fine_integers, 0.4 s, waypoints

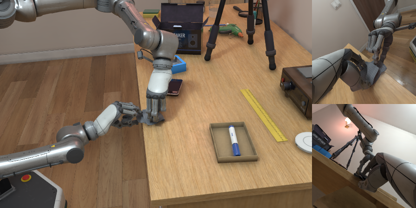R 530 385 8, 39 79 -47, 21 42 88, 10, tips 15 32 134, 17 70 135, 7 47 80, -11 44 71. L 578 431 20, 0 0 -100, -46 89 0, 44, tips 14 -21 134, 25 -81 136, 7 -81 135, -11 -44 72. Camera 1196 -265 656, -56 63 -54, 77 63 -6
52971,38525,807,5690,24478,14701,1049,1546,3187,13439,1675,6975,13506,687,4738,8040,-1052,4372,7149,57822,43112,1957,7381,-30524,18,4428,1364,-2072,13437,2533,-8113,13552,690,-8126,13549,-1074,-4356,7176

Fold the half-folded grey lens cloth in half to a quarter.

52954,38516,787,5690,24479,14689,29,1704,3994,13440,1685,6434,13512,681,4747,8040,-1051,4382,7151,57823,43135,1933,7383,-30523,19,4449,1390,-2047,13440,2533,-8123,13552,690,-8132,13546,-1076,-4355,7185
